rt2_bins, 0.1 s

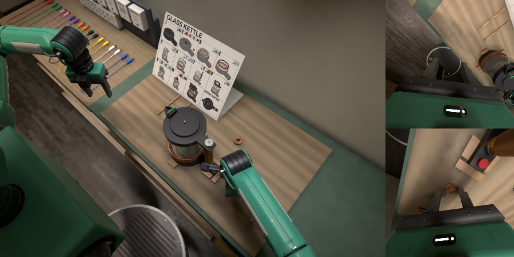R 475 -240 50, 0 0 -100, 79 61 0, 46. L 386 270 273, 0 -1 -100, 59 -81 1, 59. Base. Camera 217 -350 916, 35 37 -86, 66 -75 -6

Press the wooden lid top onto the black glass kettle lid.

0 128 129 126 128 128 128 149 128 128 128 128 128 128 118 128 128 128
